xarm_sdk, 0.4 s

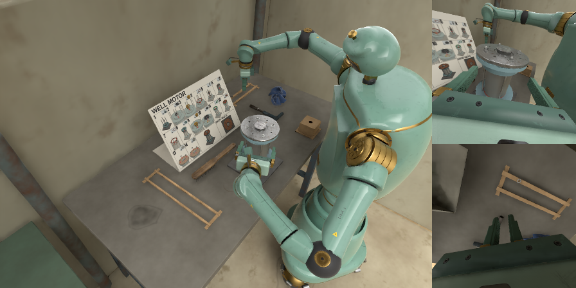R 540 -395 116, -1 0 -100, 17 -98 0, 19. L 407 119 199, -3 -99 -14, -100 3 0, 108. Base. Camera 374 871 952, 18 -69 -70, -97 -24 -1
right.set_servo_cartesian([540.4, -395.3, 116.5, -179.7, 0.6, 10.0])
right.set_gripper_position(147)
left.set_servo_cartesian([407.2, 119.1, 199.3, -178.8, -82.1, -93.1])
left.set_gripper_position(837)
base.move(0.0, 0.0, 0.0)

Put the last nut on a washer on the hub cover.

right.set_servo_cartesian([598.6, -431.8, 65.6, -179.9, 0.0, 23.6])
left.set_servo_cartesian([407.2, 119.4, 199.5, -178.7, -82.1, -93.3])
base.move(-0.1, 0.0, 0.0)
